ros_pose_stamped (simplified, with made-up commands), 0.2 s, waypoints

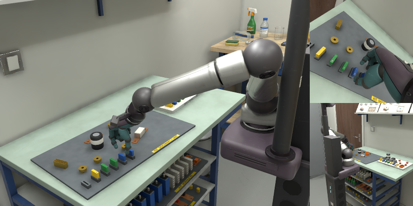R 405 389 70, 0 0 -100, 100 -7 0, 24, tips 15 20 124, 15 74 125, 6 44 74, -10 40 66, -21 39 60. Base. Camera -256 1037 654, 56 -72 -41, -80 -60 -4
pose: {position: {x: 0.4049, y: 0.3887, z: 0.0704}, orientation: {x: 0.732, y: 0.681, z: -0.001, w: 0.001}}
gripper: {position: 0.0238}
thumb: {thumb_x: 0.0148, thumb_y: 0.0199, thumb_z: 0.1243}
index: {index_x: 0.0150, index_y: 0.0740, index_z: 0.1253}
middle: {middle_x: 0.0062, middle_y: 0.0436, middle_z: 0.0739}
ring: {ring_x: -0.0096, ring_y: 0.0403, ring_z: 0.0657}
little: {little_x: -0.0215, little_y: 0.0389, little_z: 0.0600}
base: {forward: 0.0000, left: 0.0000, turn_left: 0.000}

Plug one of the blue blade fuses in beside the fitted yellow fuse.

pose: {position: {x: 0.4049, y: 0.3889, z: 0.0679}, orientation: {x: 0.732, y: 0.681, z: -0.001, w: 0.001}}
gripper: {position: 0.0235}
thumb: {thumb_x: 0.0150, thumb_y: 0.0202, thumb_z: 0.1244}
index: {index_x: 0.0149, index_y: 0.0738, index_z: 0.1253}
middle: {middle_x: 0.0062, middle_y: 0.0437, middle_z: 0.0741}
ring: {ring_x: -0.0097, ring_y: 0.0401, ring_z: 0.0654}
little: {little_x: -0.0204, little_y: 0.0385, little_z: 0.0592}
